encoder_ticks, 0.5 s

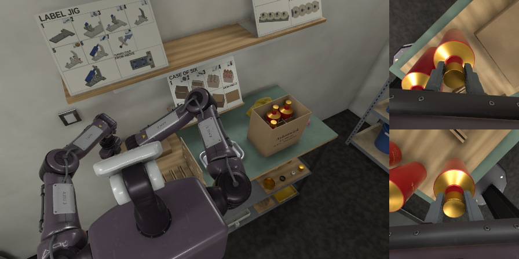R joints 107 15 -121 105 -60 8 43, 423 -38 230, 0 0 -100, -71 -71 0, 31. L joints 97 -2 -128 47 -65 30 8, 623 60 231, 0 0 -100, 70 -71 0, 32. Torso joints 928. Base. Camera -186 -4 1214, 61 -28 -75, -46 -89 -4
3261,2215,669,3244,1366,2144,2541,31,3150,2025,592,2581,1313,2394,2140,32,928,0,0,2048

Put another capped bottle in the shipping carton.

3289,2227,691,3265,1342,2166,2550,0,3178,2063,607,2632,1301,2383,2138,0,928,0,0,2048
